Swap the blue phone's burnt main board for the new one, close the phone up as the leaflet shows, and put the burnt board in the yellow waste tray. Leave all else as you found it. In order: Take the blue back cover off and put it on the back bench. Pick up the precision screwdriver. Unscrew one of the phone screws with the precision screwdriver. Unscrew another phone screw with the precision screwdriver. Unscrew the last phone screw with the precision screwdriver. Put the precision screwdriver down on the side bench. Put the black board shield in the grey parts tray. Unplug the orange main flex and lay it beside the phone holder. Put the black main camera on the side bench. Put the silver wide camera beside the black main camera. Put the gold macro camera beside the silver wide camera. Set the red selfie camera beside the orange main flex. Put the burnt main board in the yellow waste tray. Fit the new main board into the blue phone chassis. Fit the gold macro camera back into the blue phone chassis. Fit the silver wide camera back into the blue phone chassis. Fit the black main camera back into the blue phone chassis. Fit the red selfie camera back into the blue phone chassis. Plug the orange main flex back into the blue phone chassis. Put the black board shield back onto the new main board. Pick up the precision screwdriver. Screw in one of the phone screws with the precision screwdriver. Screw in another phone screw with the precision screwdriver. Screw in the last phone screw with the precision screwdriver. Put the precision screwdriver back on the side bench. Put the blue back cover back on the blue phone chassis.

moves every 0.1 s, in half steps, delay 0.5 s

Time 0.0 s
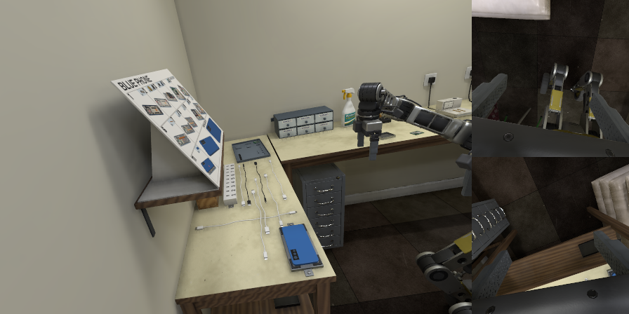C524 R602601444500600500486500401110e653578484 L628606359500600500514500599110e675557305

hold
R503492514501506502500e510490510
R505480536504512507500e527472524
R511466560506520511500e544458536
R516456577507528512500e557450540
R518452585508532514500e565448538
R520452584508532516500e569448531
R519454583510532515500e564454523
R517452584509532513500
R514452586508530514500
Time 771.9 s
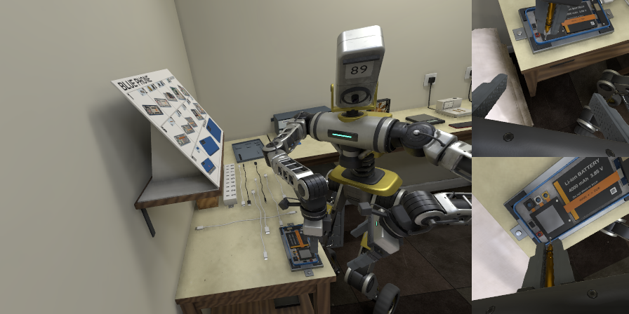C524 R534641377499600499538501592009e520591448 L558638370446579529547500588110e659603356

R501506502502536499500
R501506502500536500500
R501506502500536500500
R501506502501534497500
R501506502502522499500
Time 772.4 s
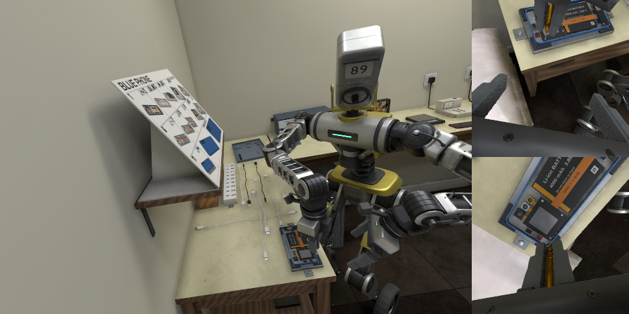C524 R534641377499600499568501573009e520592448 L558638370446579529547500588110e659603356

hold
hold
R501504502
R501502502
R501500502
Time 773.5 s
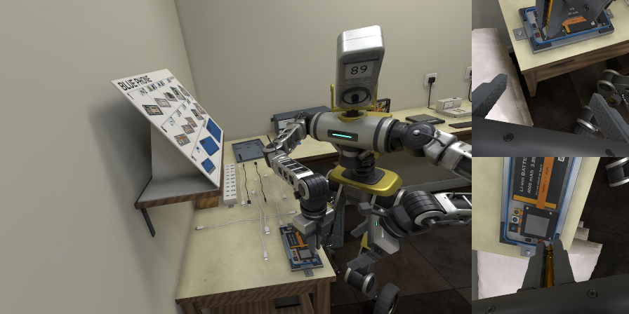C524 R534641377499600499587501549009e520592448 L558638370446579529547500588110e659603356

R498500501501402502500
R500500500501404502500
R499500498500404500500
R499500498500402500500
R500500500500410500500
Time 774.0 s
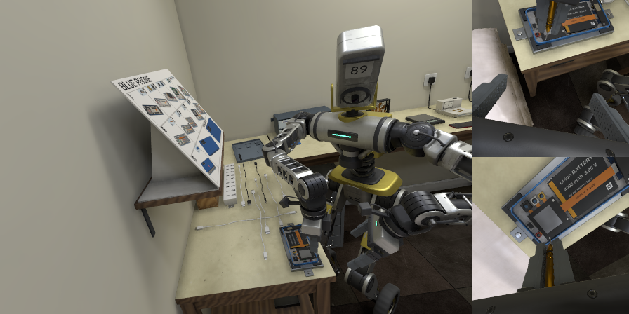C524 R534640377500600499521501598009e520591448 L558638370446579529547500588110e659603356

R502500499500444500500
R500500500
hold
hold
hold
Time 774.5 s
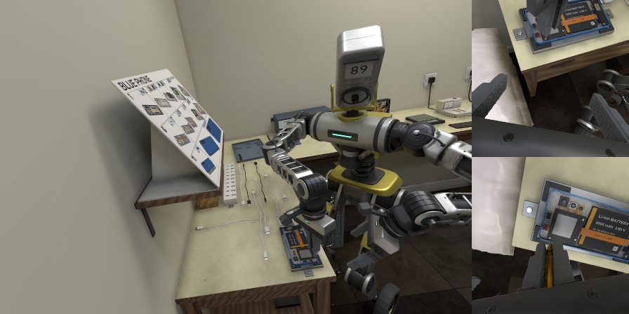C524 R534640377500600499435500576009e520589448 L558638370446579529547500588110e659603356

R500502500
R500506500
R500508500500502500500
R502508499500516500500
R502508499500530500500
R502508499502534499500
R500508500502536499500
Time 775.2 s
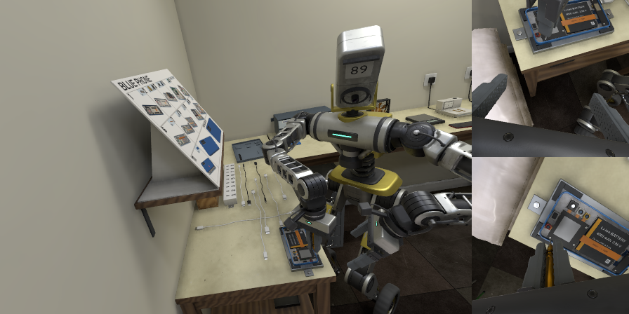C524 R534641377500600499429500571009e520590448 L558638370446579529547500588110e659603356

R502508499500536500500
R502508499500536500500
R500508500499538498500e498514501
R500508500499538498500
R500508500500536500500
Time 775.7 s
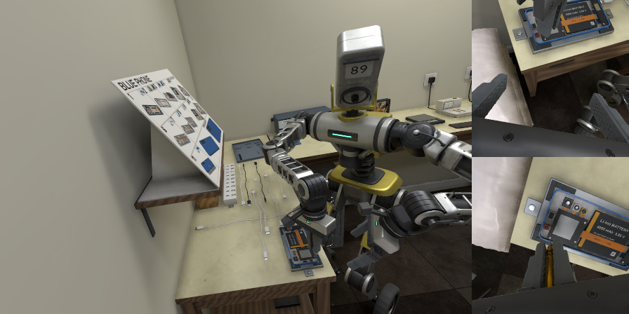C524 R534641377500600500446500584009e520590448 L558638370446579529547500588110e659603356

R500508500500536500500
R500508500500538500500
R500508500500538500500
R500508500500536500500
R500508500502534499500
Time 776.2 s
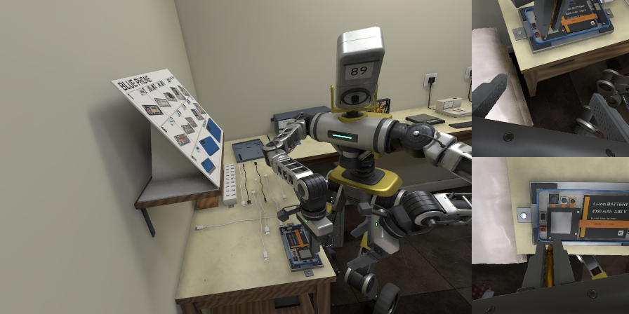C524 R534641377500600499479501598009e520591448 L558638370446579529547500588110e659604355

R500508500502526499500
R500508500500518500500
R500508500500514500500
R500500500500496500500
hold
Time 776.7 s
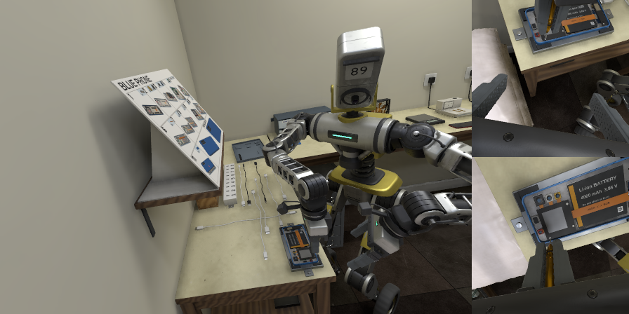C524 R534641377499600499513501599009e520591448 L558638370446579529547500588110e659604355

hold
hold
hold
L499494503504500507494
R500496500 L498486505508500514485
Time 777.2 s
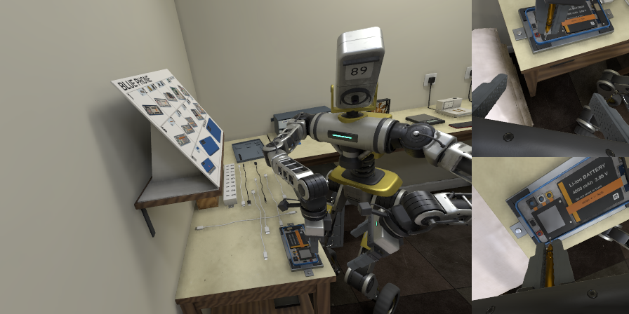C524 R534641377499600499521501598009e520591448 L558638370446579529547500588110e659604355

R500488500502498499500 L498480508510500519500
R500480500502494499500 L494476510512502523490
R500472500500488500500 L489474517515504524500
R499466503500482500500 L484474522515504524491
R493462513502474499500 L479474525513504525500
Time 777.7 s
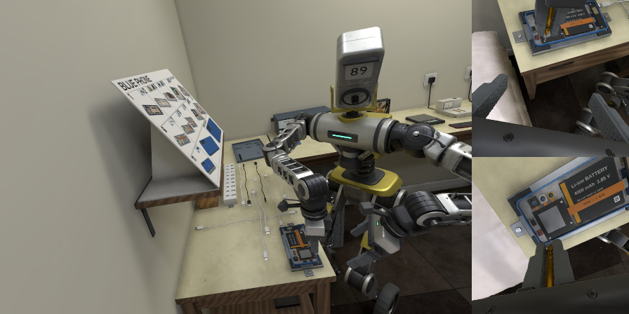C524 R534640377499600499521501598009e520591448 L558636371442576531547500588095e661603356

R488462524502468499500 L474472528513504525490
R482462534500466500500 L471474531515504524500
R481464544500464500500 L469474535515504524491
R478466548500464500500 L467476536515504524500
R474468550502464499500e461474541 L466480538515504524490
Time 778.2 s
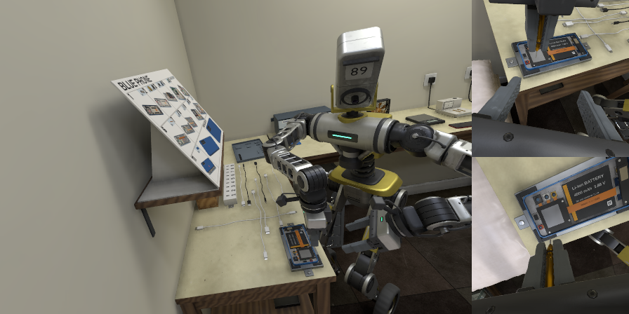C524 R533632378500600501506499600009e519587448 L554629376428556541549500587076e666602358

R476472549502464499500 L464482539514504522500e473542505
R477474546500464500500 L463486542513504520491
R479478545500464500500e469476544 L460490544511506517500
R480482547502464499500e473468546 L456492546510506515490
R480480547502464499500 L452490550510506515500
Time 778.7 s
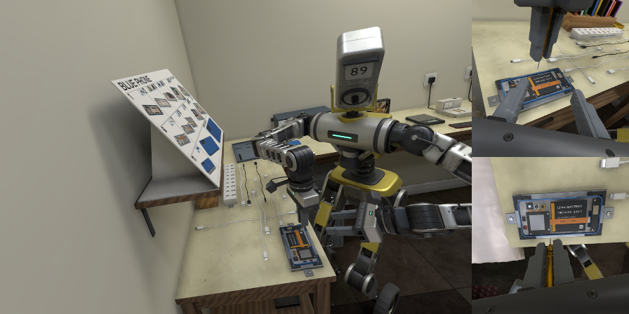C524 R528622390500600500472500596009e508582458 L545622385420532550553499585047e661611358

R481482546501464497500 L449492554509506513492
R482484543500466500500 L447492553508506511500
R483488541500470500500e483486541 L451494553508504511496e441532513
R488492533500476500500 L462496543507504510500
R493494524502484499500 L471498531504502507500
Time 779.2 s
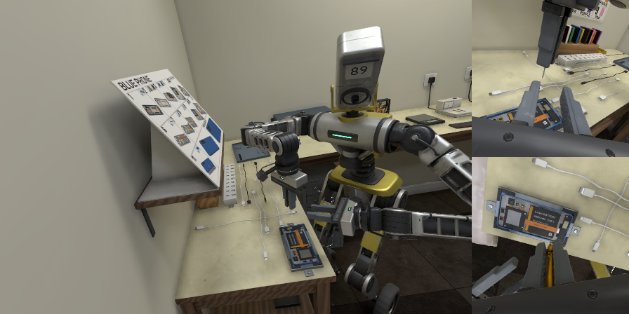C524 R521616403500600500440500580009e500575470 L533619398419513557558499582028e649624361

R495496512502492499500 L483498516
hold
hold
hold
hold
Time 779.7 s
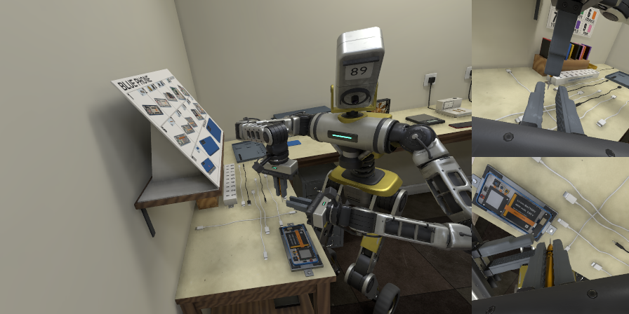C524 R518613413500600500422500562009e495573480 L521618411421501561561500579016e634633364

L496500505500500500503
L491502509500500500497
L488502511
L488502511
L488500511
L490500507
hold
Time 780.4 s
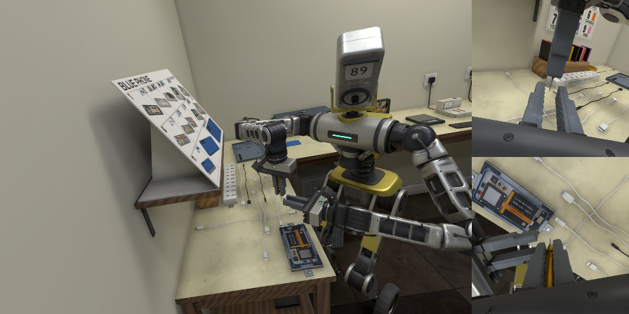C524 R517613414500600501421500561009e495573480 L520617412421500561561500579019e632633365

L498500501500500500503
hold
L500500500500500500495
hold
hold
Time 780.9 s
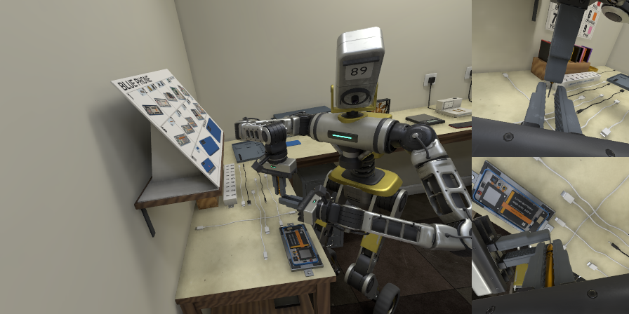C524 R517613414500600501421500562009e495573480 L517618414421500561561500579013e629634365

hold
hold
L500500500500500500496
hold
hold
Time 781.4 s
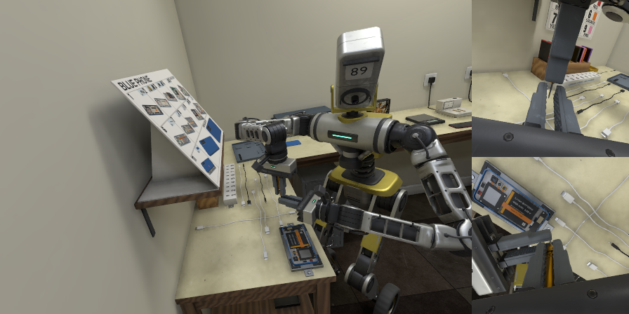C524 R517613414500600501421500562009e495573480 L517618414421500561561500579011e629634365

hold
L500500500500500500495
hold
hold
hold
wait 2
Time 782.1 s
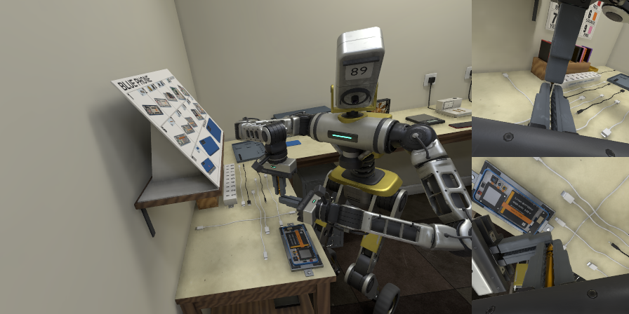C524 R517613414500600501421500562009e495573480 L517618414421500561561500579001e629634365

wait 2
R500500500500498500514
R500500500500498500508
R500500500500500500500
hold
R500500500500500500511
R501496502
R498492501500500500508 L500500500504500498500
R497490499e502484504 L500500500510500493500
R499490498 L500500500518500486500
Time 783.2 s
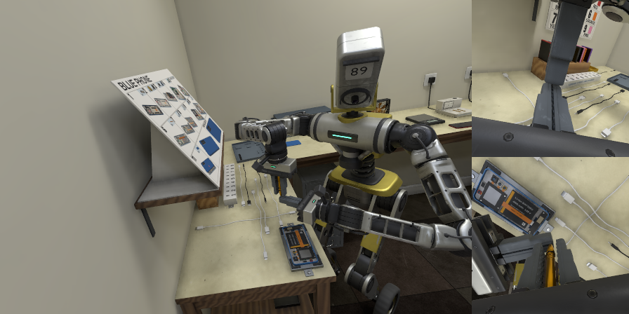C524 R517613414500600501421500561017e495573480 L517618414421500561561500579001e629634365

R498486496e504478500 L500500500524500481500
R496486493496500502500 L500500500527500479500
R494490492492502502500 L500500500529500478500
R491496491488502502500 L500500500529500478500
R492500489483502502500 L500498500529500478500e500486487
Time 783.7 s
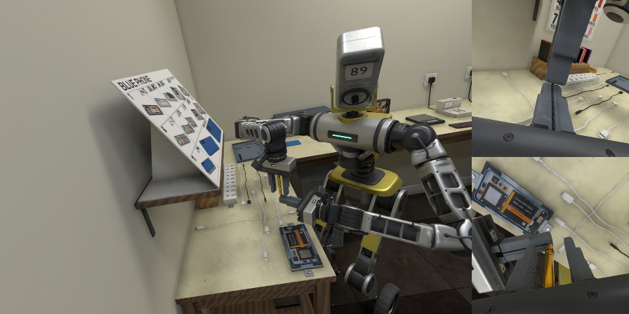C524 R517611414500600501421500561036e495571481 L517618414421500561561494579001e629633365

R491502487481502503500 L501500502529500478500
R486500487481504503500 L500498500529500478500
R486500487483504502500 L500498500529500478500
R488500486483502502500 L500500500527500479500
R488502486481502503500 L500502500528500476500
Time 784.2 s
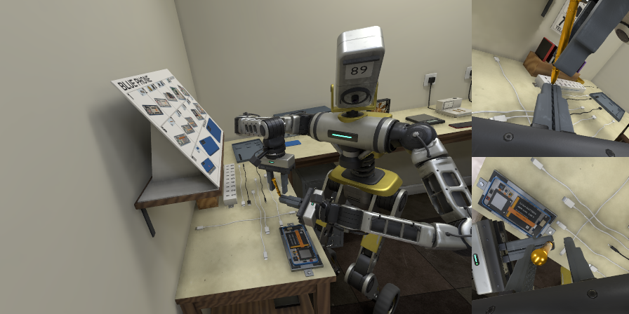C524 R515609412499600493421503562036e495569483 L517618414421500561556460573001e629630363

R486502487481502503500 L500500500528500476500
R489502488481502503500 L500500500527500479500
R489502488482504505500 L502500499527500479500
R489504488482504505500 L500500500529500478500
R490506490483502502500 L500500500529500478500
